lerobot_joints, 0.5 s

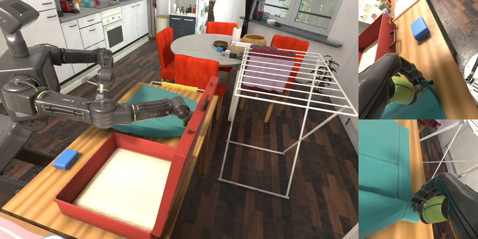R joints 82 29 -85 37 101 -51 -27, 704 -279 47, 0 1 -100, 89 46 1, 0, tips 16 44 122, 21 57 126, 5 53 125, -13 49 122, -28 51 110. L joints 80 15 -88 111 95 -58 -24, 285 -102 67, 0 0 -100, 42 91 -1, 0, tips 16 -43 122, 22 -57 126, 5 -56 125, -13 -51 122, -28 -53 109. Torso joints 328. Base. Camera 378 -1062 724, 26 76 -59, 95 -31 3
{"right_j1.pos": 82.2, "right_j2.pos": 29.5, "right_j3.pos": -84.6, "right_j4.pos": 36.6, "right_j5.pos": 101.1, "right_j6.pos": -51.2, "right_j7.pos": -26.7, "right_grip.pos": 0, "right_thumb_x.pos": 16.1, "right_thumb_y.pos": 44.4, "right_thumb_z.pos": 121.8, "right_index_x.pos": 20.7, "right_index_y.pos": 56.8, "right_index_z.pos": 125.8, "right_middle_x.pos": 5.1, "right_middle_y.pos": 53.4, "right_middle_z.pos": 124.8, "right_ring_x.pos": -12.6, "right_ring_y.pos": 48.5, "right_ring_z.pos": 121.9, "right_little_x.pos": -27.6, "right_little_y.pos": 50.9, "right_little_z.pos": 109.5, "left_j1.pos": 80.1, "left_j2.pos": 15.1, "left_j3.pos": -88.1, "left_j4.pos": 110.6, "left_j5.pos": 94.8, "left_j6.pos": -57.8, "left_j7.pos": -23.8, "left_grip.pos": 0, "left_thumb_x.pos": 16.4, "left_thumb_y.pos": -43.5, "left_thumb_z.pos": 121.8, "left_index_x.pos": 22.4, "left_index_y.pos": -57.1, "left_index_z.pos": 125.5, "left_middle_x.pos": 4.9, "left_middle_y.pos": -56.4, "left_middle_z.pos": 125.2, "left_ring_x.pos": -12.9, "left_ring_y.pos": -51.1, "left_ring_z.pos": 121.9, "left_little_x.pos": -27.9, "left_little_y.pos": -52.5, "left_little_z.pos": 109.2, "t1.pos": 328.0, "forward.pos": 0.0, "left.pos": 0.0, "turn_left.pos": 0.0}

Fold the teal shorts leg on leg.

{"right_j1.pos": 83.5, "right_j2.pos": 29.6, "right_j3.pos": -84.8, "right_j4.pos": 38.0, "right_j5.pos": 100.2, "right_j6.pos": -52.1, "right_j7.pos": -24.7, "right_grip.pos": 0, "right_thumb_x.pos": 20.0, "right_thumb_y.pos": 73.4, "right_thumb_z.pos": 105.0, "right_index_x.pos": 19.5, "right_index_y.pos": 34.0, "right_index_z.pos": 115.2, "right_middle_x.pos": 5.1, "right_middle_y.pos": 43.2, "right_middle_z.pos": 119.6, "right_ring_x.pos": -12.5, "right_ring_y.pos": 48.8, "right_ring_z.pos": 121.8, "right_little_x.pos": -27.5, "right_little_y.pos": 50.9, "right_little_z.pos": 109.5, "left_j1.pos": 84.5, "left_j2.pos": 18.7, "left_j3.pos": -81.6, "left_j4.pos": 109.8, "left_j5.pos": 103.5, "left_j6.pos": -64.2, "left_j7.pos": -27.2, "left_grip.pos": 0, "left_thumb_x.pos": 19.6, "left_thumb_y.pos": -72.7, "left_thumb_z.pos": 105.2, "left_index_x.pos": 19.8, "left_index_y.pos": -36.4, "left_index_z.pos": 115.9, "left_middle_x.pos": 5.0, "left_middle_y.pos": -45.5, "left_middle_z.pos": 120.0, "left_ring_x.pos": -12.7, "left_ring_y.pos": -51.2, "left_ring_z.pos": 121.6, "left_little_x.pos": -27.8, "left_little_y.pos": -52.5, "left_little_z.pos": 109.2, "t1.pos": 328.0, "forward.pos": 0.1, "left.pos": 0.2, "turn_left.pos": 0.0}
